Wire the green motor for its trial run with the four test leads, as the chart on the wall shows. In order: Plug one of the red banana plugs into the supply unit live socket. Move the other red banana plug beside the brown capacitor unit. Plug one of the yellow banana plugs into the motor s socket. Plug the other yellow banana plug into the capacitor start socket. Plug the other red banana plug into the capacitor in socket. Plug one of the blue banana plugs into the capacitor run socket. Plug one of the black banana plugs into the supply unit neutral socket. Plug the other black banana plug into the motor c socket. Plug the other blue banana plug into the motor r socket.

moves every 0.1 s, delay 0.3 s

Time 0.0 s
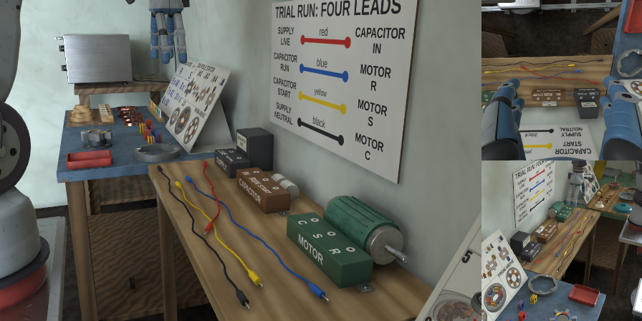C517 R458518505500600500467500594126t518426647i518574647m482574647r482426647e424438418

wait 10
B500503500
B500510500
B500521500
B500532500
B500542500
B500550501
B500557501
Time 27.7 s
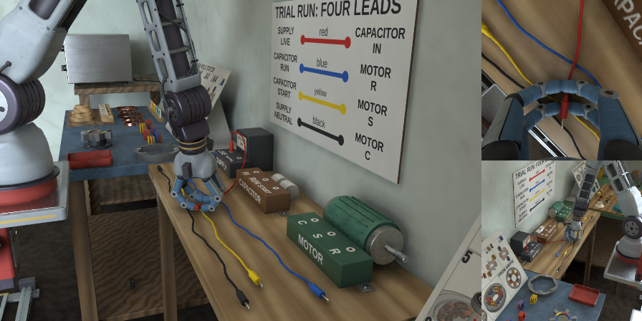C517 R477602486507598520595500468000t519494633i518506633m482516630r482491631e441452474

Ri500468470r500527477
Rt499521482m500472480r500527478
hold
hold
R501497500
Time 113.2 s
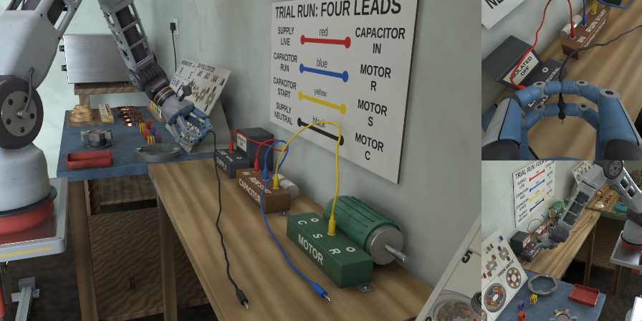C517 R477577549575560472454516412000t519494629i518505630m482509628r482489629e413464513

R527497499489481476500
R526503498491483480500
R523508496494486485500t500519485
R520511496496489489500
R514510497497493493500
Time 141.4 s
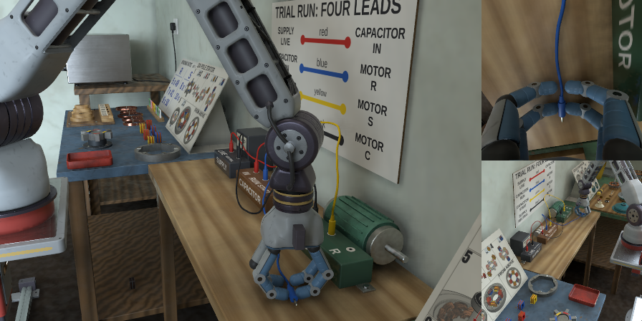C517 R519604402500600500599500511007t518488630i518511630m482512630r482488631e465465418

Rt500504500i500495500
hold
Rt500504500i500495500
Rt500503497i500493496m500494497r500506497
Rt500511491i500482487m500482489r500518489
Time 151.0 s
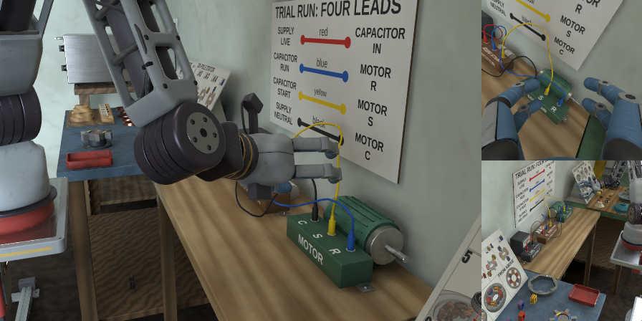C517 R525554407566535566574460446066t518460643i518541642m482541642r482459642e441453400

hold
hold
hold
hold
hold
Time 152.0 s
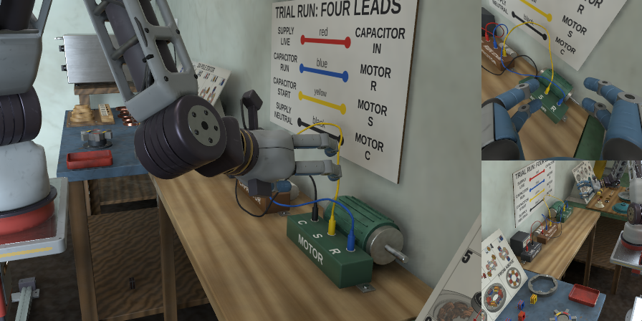C517 R525554407566536566574460447067t518459643i518541642m482541642r482459642e441453400

hold
hold
hold
hold
hold
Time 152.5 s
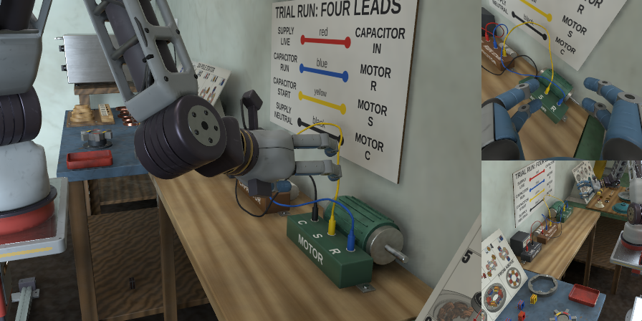C517 R525554407566536566574460447067t518459643i518541642m482541642r482459642e441453400

done
